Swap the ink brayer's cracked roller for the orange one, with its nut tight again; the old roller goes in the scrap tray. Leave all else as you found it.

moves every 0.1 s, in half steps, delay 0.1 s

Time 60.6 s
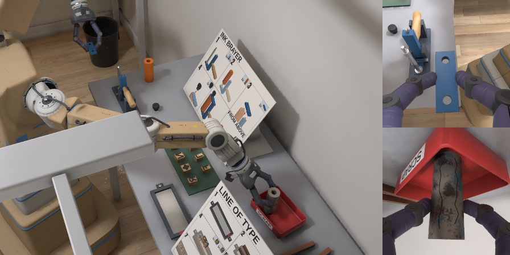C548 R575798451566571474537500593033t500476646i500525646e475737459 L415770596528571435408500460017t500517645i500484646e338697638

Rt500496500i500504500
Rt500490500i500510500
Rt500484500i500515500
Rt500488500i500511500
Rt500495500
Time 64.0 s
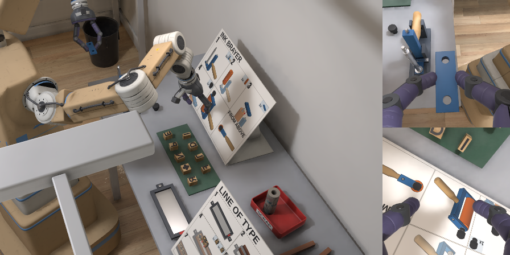C548 R515776531525596516422510562062t500461646i500539646e471709474 L416770596528571435408500460017t500517645i500484646e338697638

R447500581505460507500
R445502579505460507500
R447500577507460507500
R449498576509460506500
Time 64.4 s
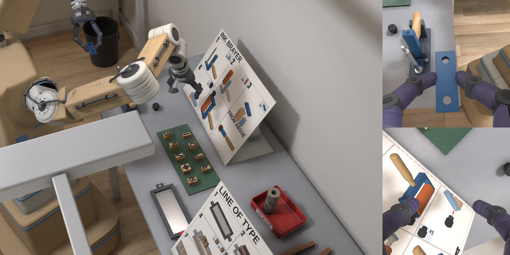C548 R503777550512596525406503535062t500461646i500539646e472708483 L416770597528571435408500460017t500517645i500484646e338697638

R449500576511462504500
R447504579511462504500
R449506576513462504500
R449506576513462502500
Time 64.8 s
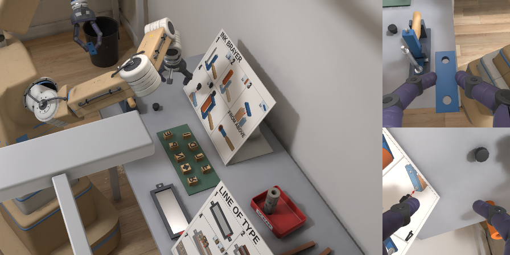C548 R494778564503595532401499512062t500461646i500539646e472709489 L415770596528571435408500460017t500517645i500484646e338697638

R447506579514462501500
R445506579514464501500
R445508579516464501500
R448508572516466501500
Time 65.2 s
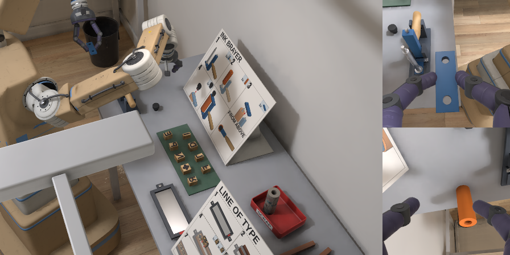C548 R482780582490591541402498481062t500461646i500539646e473712501 L415770597528571435408500460017t500517645i500484646e338697638

R454506563514470500500e494510544
R464504549510476500500
R475502533508486501500
R487500517506492501500
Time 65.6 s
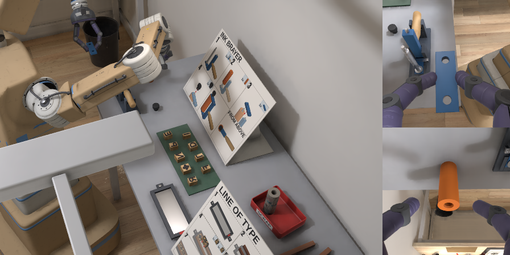C548 R474781594482588545407499463062t500461646i500539646e472713507 L415770597528571435408500460017t500517645i500484646e338697638

R495498505
hold
hold
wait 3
R499498496
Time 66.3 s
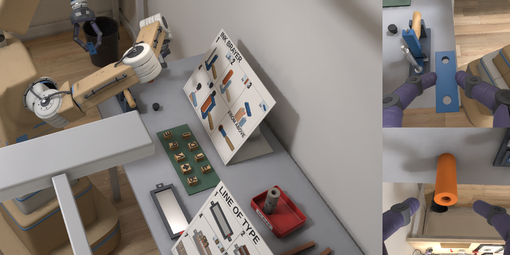C548 R472782596480586546408500460062t500461646i500539646e472714508 L415770597528571435408500460017t500517645i500484646e338697638

hold
R500498498
hold
hold
R494508503
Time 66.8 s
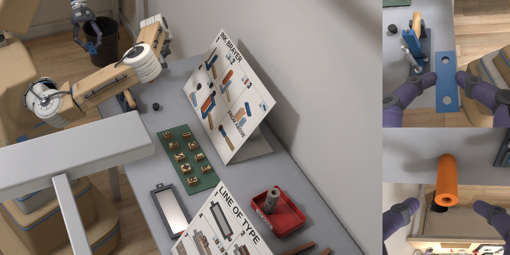C548 R473782596480586546408500460062t500461646i500539646e472714508 L415770597528571435408500460017t500517645i500484646e338697638

R492518510
R489534516
R487546521
R486554525
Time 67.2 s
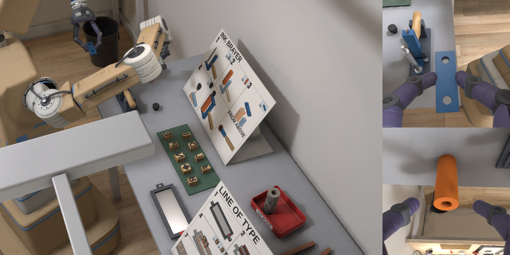C548 R472786598480586546408500460062t500461646i500539646e472717511 L415770597528571435408500460017t500517645i500484646e338697638

R485552527
R490540522
R490528514
R495512507
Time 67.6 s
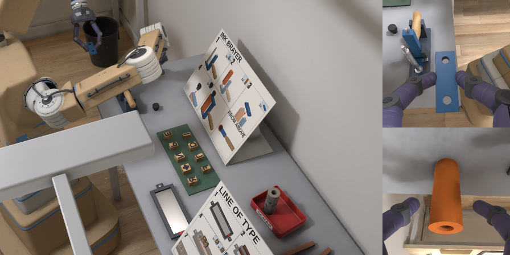C548 R469797603479586546408500460062t500461646i500539646e472723516 L415770597528571435408500460017t500517645i500484646e338697638

R496502501
hold
hold
Rt500505500i500495500
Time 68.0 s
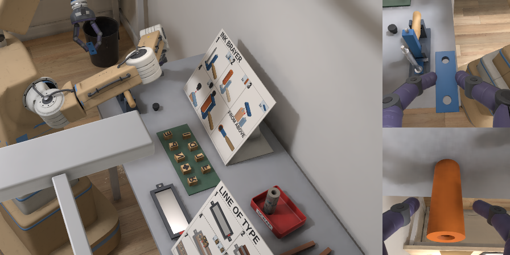C548 R469799604480586546408500460062t500461646i500539646e472724517 L415770597528571435408500460017t500517645i500484646e338697638

hold
Rt500505500i500495500
Rt500505500i500495500
Rt500505500i500495500
